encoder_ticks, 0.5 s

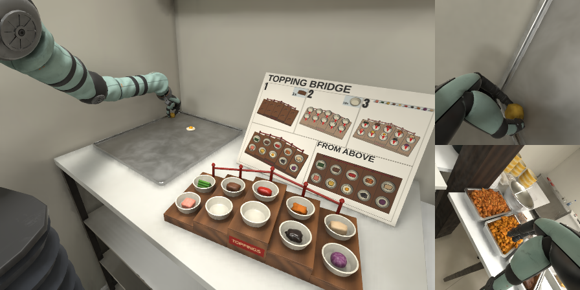R joints 79 83 -64 141 -143 94 -127, 389 -209 284, 0 0 -100, 100 0 0, 81, tips 13 -10 103, 18 89 104, 3 89 105. L joints -23 47 63 49 46 -54 4, -35 861 23, -28 11 -95, -37 -93 0, 13, tips 13 -20 104, 13 -55 106, 6 -37 60. Torso joints 325. Base. Camera 448 -19 394, -25 84 -48, 96 29 1
2952,2994,1315,3652,421,3113,601,81,13,-10,103,18,89,104,3,89,105,1786,2582,2765,2609,2570,1430,2099,13,13,-20,104,13,-55,106,6,-37,60,325,0,0,2048

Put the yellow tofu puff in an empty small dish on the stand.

2952,2994,1315,3652,421,3113,601,81,13,-10,103,18,89,104,3,89,105,1770,2579,2777,2658,2580,1384,2129,0,13,-23,104,13,-53,105,6,-36,61,325,0,0,2048
